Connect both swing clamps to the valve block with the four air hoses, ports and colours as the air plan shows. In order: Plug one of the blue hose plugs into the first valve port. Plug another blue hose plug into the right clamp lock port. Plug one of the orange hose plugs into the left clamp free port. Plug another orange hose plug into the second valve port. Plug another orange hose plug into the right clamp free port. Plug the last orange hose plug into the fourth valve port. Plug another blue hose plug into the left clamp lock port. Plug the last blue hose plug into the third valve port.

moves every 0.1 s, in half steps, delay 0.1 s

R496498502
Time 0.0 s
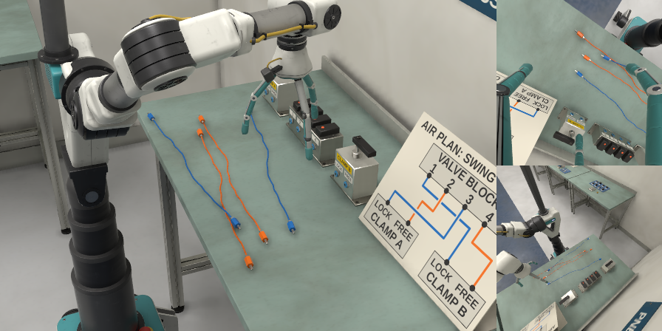C533 R522693584500600500463500593175t500404700i583548700m417548700e464614517

B499502500
B497508500
B494516500
B490525499
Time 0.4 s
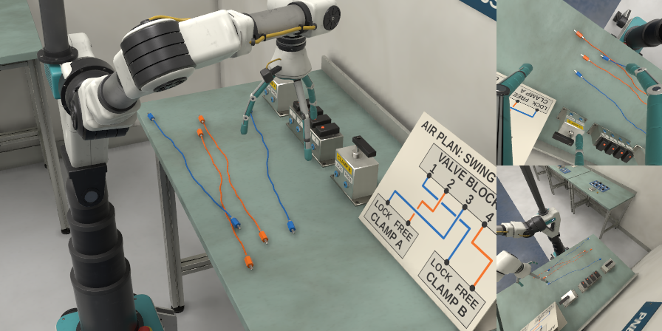C533 R520694586500600501463499593175t500404700i583548700m417548700e462614519

B487533499
R492494508 B484540499
B482546499
B480552499
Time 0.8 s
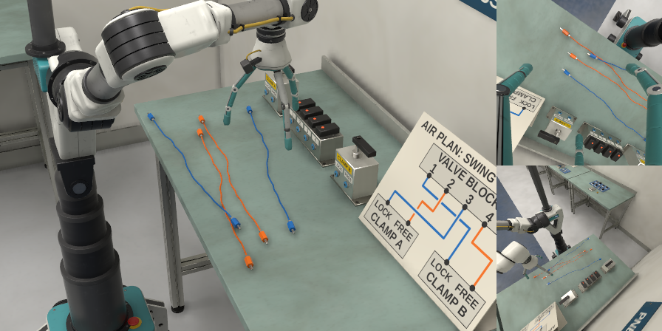C533 R508693598500600500463500593175t500404700i583548700m417548700e450613532

B478557499
B475562499
B474565498
B473568498
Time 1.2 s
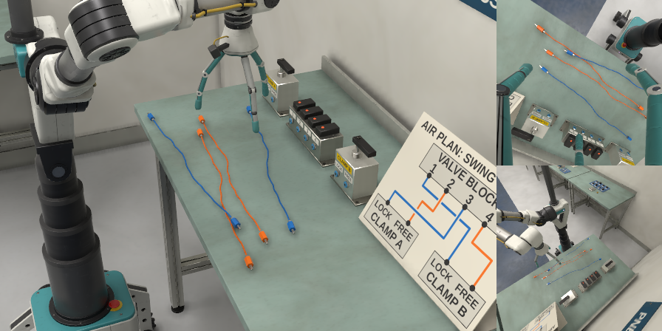C533 R490693617500600500463500593175t500404700i583548700m417548700e432613551

B473569498
B472570499
B473569499
B473568499
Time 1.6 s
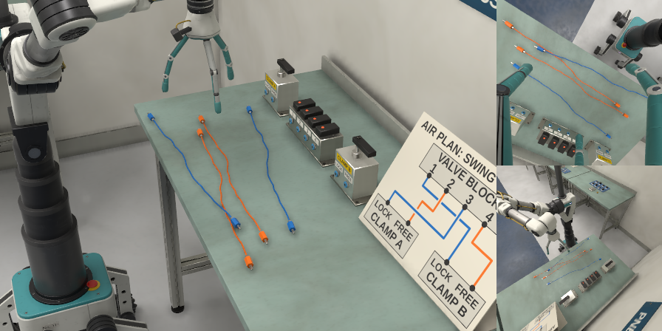C533 R469693639500600500464500593175t500404700i583548700m417548700e410614573

B475565498
B476562498
B478557498
B479551499
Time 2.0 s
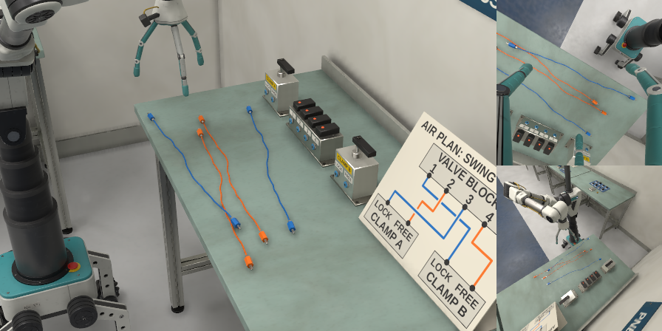C533 R450693659500600500464500593175t500404700i583548700m417548700e391614592

B482545499
B485539499
B488531499
B491523500
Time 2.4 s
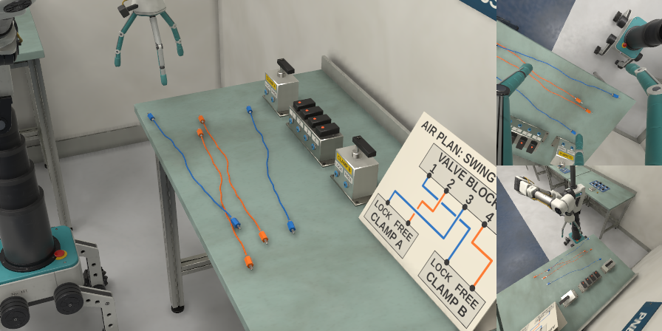C533 R438693672500600500464500593175t500404700i583548700m417548700e379615604

B494515500
hold
hold
hold
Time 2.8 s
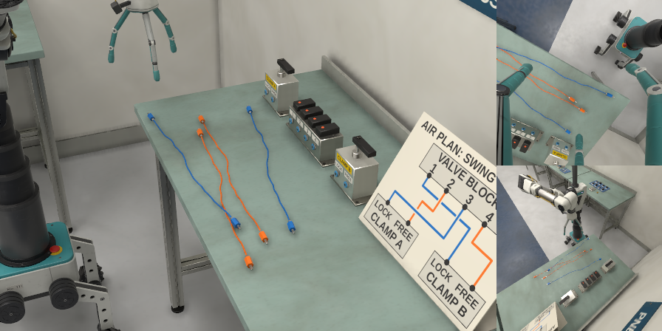C533 R435693675500600500464500593175t500404700i583548700m417548700e376615607

hold
hold
hold
hold
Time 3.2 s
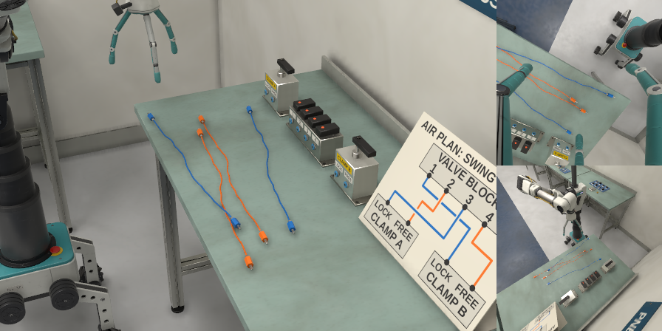C533 R435693674500600500464500593175t500404700i583548700m417548700e376614608

hold
hold
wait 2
R498504502e496504500
R498518502e492506508
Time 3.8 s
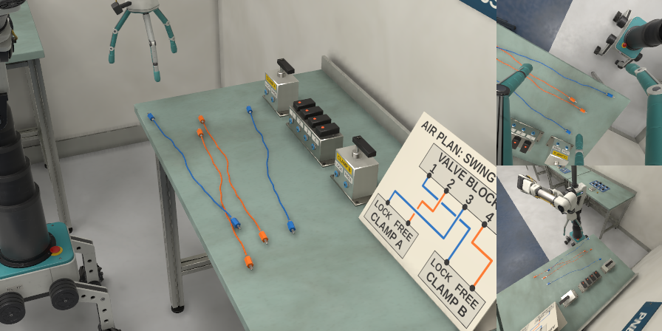C533 R435693674500600500464500593175t500404700i583548700m417548700e376614608

R498536502e491516513
R498554502e491526513
R498564502500500500500e495536512
R498562502e496542508
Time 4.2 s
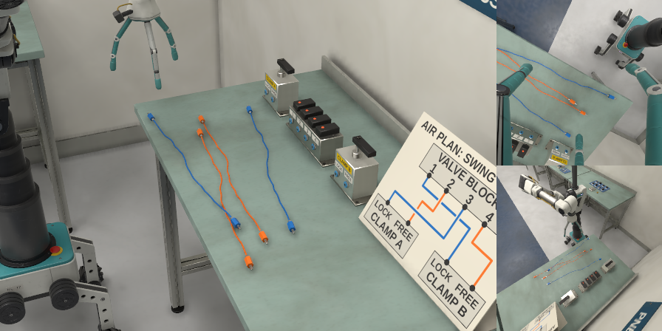C533 R435702675500600500464500593175t500404700i583548700m417548700e374617611

R498554502e498546506
R498550502e498548504
R498552500500500500500e500548504
R498550500e500548504
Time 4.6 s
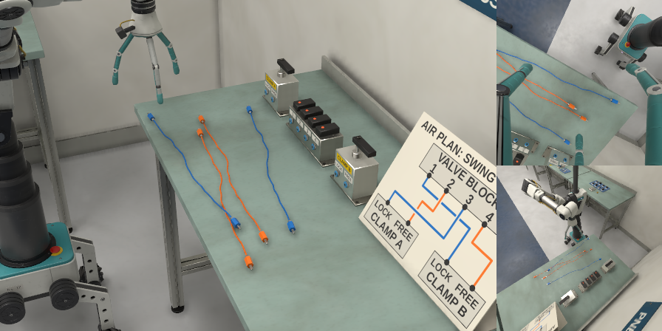C533 R436711675500600500464500593175t500404700i583548700m417548700e373624612

R498548502e500548502
R496546502e498548502
R494548502e498548502
R494544500e494546502
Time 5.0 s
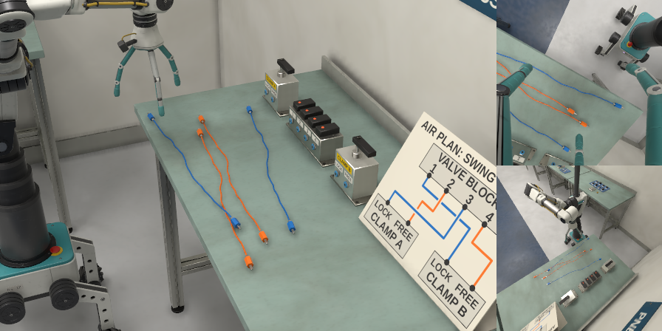C533 R435720675499600500464500593175t500404700i583548700m417548700e373631613

R496534500e490544505
R494518500e486530505
R494504500500500498500e488516503
hold
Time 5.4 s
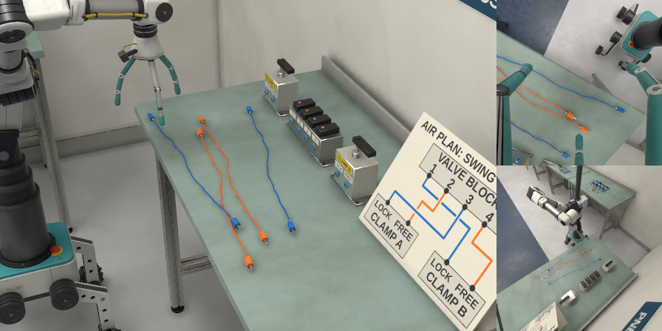C533 R435725675500600500464500593175t500404700i583548700m417548700e370636614

hold
hold
hold
R498500502
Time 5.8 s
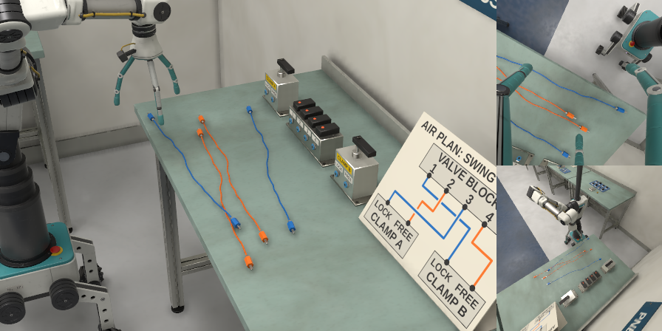C533 R435724674500600500464500593175t500404700i583548700m417548700e370636614

hold
R498498500
R500498496
R501496488502500498500
R501496482502500496500
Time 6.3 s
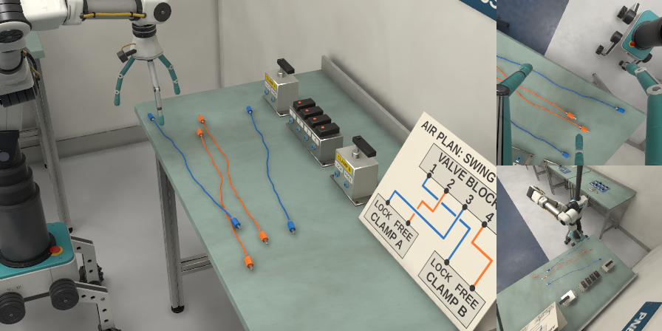C533 R435724674500600500464500593175t500404700i583548700m417548700e370636614

R503496476504500494500
R504496470504500492500
R506496464503500490500
R507498457503500488500
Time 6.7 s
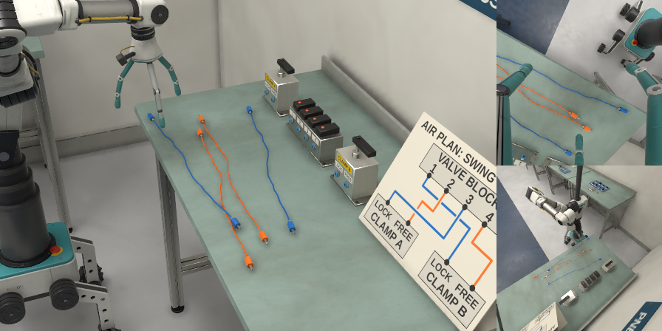C533 R437724670504600502464499593175t500404700i583548700m417548700e366639609

R507500455505498488500e473548450
R509502453505498488500e475556445
R511506453507496488500e476564441
R511508453507496486500e475568443
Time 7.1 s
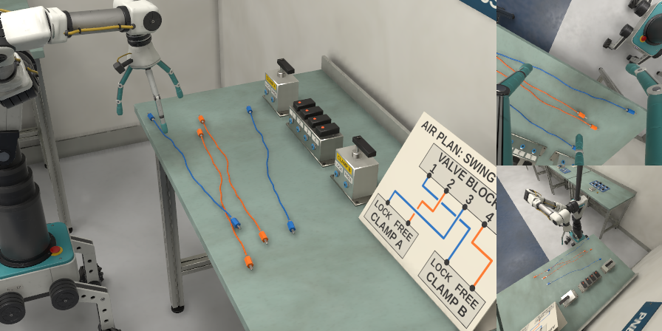C533 R439724662511599506464498593175t500404700i583548700m417548700e361648600

R513512455507494484500e477574443
R514518459505492484500e481580445
R518522465505492484500e487586447
R520524471505490484500e493592450
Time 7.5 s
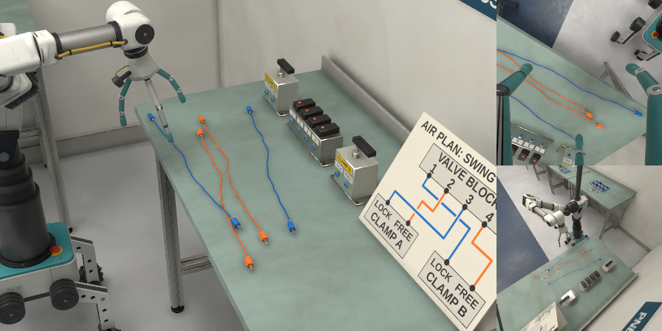C533 R442727655519598511460497592175t500404700i583548700m417548700e357660591

R525526478505488482500e499598454
R527528488505484480500e508600459
R532528500503482480500e518600465
R537526512501480478500e528598472
